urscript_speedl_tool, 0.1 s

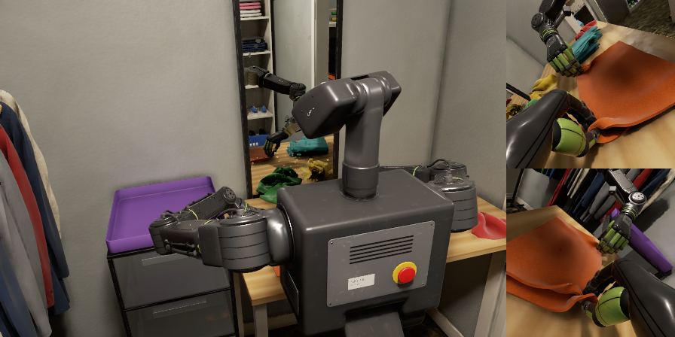R 229 744 1167, -24 97 -6, -94 -25 -25, 7, tips 15 38 123, 21 58 126, 4 61 126, -13 55 122, -28 57 109. L 5 749 1118, 17 99 4, -95 17 -25, 4, tips 17 -43 122, 21 -61 126, 4 -62 126, -13 -56 122, -27 -59 109. Base. Camera 1580, -2 40 92, 100 6 0

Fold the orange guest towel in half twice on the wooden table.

speedl(in_tool([-0.004, -0.011, -0.002, 0.00, 0.00, 0.00]), a=5) # right
rq_move(197) # right
set_thumb([0.005, 0.030, 0.001]) # right
set_index([-0.006, -0.035, 0.008]) # right
set_middle([0.000, -0.039, 0.001]) # right
set_ring([-0.001, 0.010, 0.001]) # right
set_little([0.008, -0.044, 0.000]) # right
speedl(in_tool([-0.007, 0.013, -0.011, 0.00, 0.00, 0.00]), a=5) # left
rq_move(196) # left
set_thumb([0.000, 0.000, 0.000]) # left
set_index([0.001, 0.033, -0.003]) # left
set_middle([0.001, 0.027, -0.003]) # left
set_ring([0.000, 0.020, -0.001]) # left
set_little([0.000, 0.019, 0.002]) # left
set_base([0.000, 0.000, 0.00])
